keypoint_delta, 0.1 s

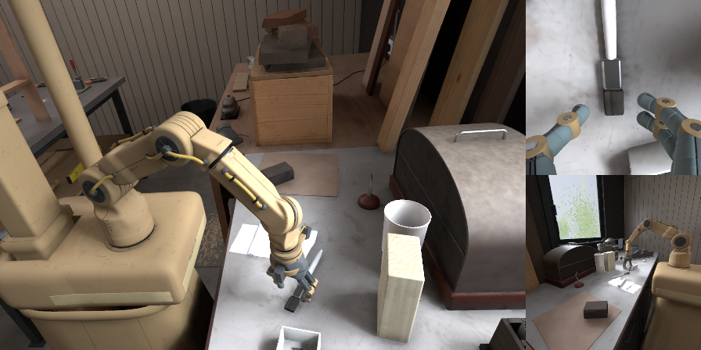R 9 592 462, 5 99 11, 87 1 -50, 42, tips 0 -29 122, 10 28 123, -10 28 123. Camera 644, -5 54 84, 100 9 0

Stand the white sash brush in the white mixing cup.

R500501501500501498500500498t500500499i500500500m500500500
